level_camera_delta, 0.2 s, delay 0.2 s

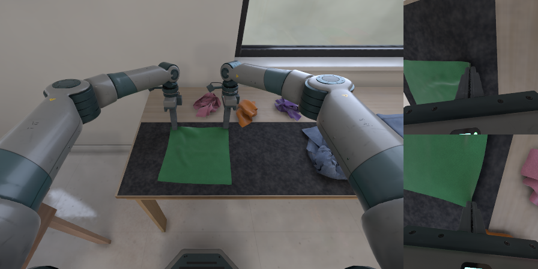R 117 590 569, 0 98 -21, 0 21 98, 2. L -131 592 563, 0 98 -21, 0 21 98, 2. Base. Head 0 49. Camera 630, 0 76 65, 100 0 0

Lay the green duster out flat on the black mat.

R500513510500500499498 L499513512500500500499 B500500500
